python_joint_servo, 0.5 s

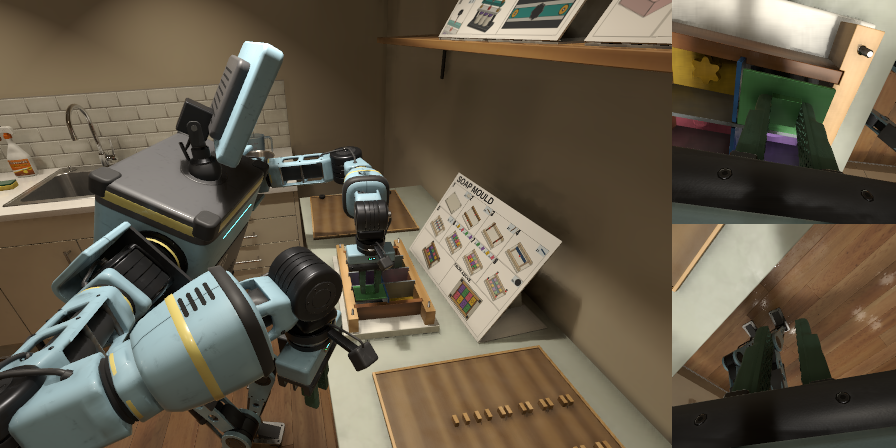R joints 152 69 -112 115 -73 96 58, 420 -360 200, 0 0 -100, -24 -97 0, 22. L joints 120 14 -93 93 95 -88 2, 477 5 98, 0 0 -100, -97 -23 1, 24. Torso joints 417. Base. Camera 519 -677 674, -15 86 -49, 99 15 -4
right.servo_j([2.660, 1.205, -1.958, 2.010, -1.276, 1.677, 1.020])
right.gripper.move(0.022)
left.servo_j([2.100, 0.239, -1.626, 1.620, 1.656, -1.529, 0.043])
left.gripper.move(0.024)
torso.move(0.417)
base.move(0.000, 0.000, 0.000)

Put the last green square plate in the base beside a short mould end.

left.servo_j([2.081, 0.238, -1.637, 1.622, 1.635, -1.515, 0.045])
left.gripper.move(0.000)
